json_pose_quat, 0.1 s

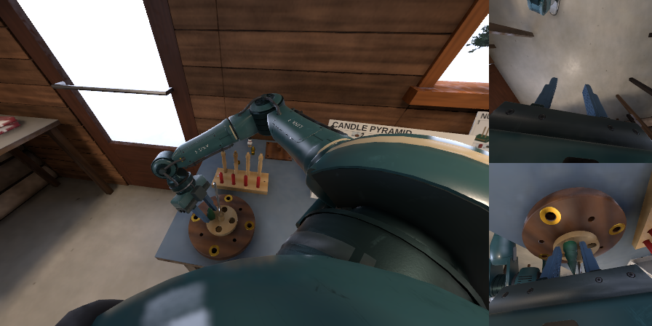R 369 -159 62, -45 -20 -87, 39 -92 0, 35. L 328 469 284, 0 0 -100, -20 98 0, 50. Base. Head -43 43. Camera 90 -56 547, 53 -49 -69, -68 -73 0
{"right": {"position": [0.369, -0.159, 0.062], "rotation": [0.053, 0.947, 0.193, -0.250], "gripper": 0.035}, "left": {"position": [0.328, 0.469, 0.284], "rotation": [0.002, 0.098, -0.995, 0.002], "gripper": 0.050}, "base": [0.000, 0.000, 0.000], "head": [-0.749, 0.758]}

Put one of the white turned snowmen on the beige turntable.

{"right": {"position": [0.382, -0.152, 0.089], "rotation": [0.053, 0.948, 0.193, -0.249]}}
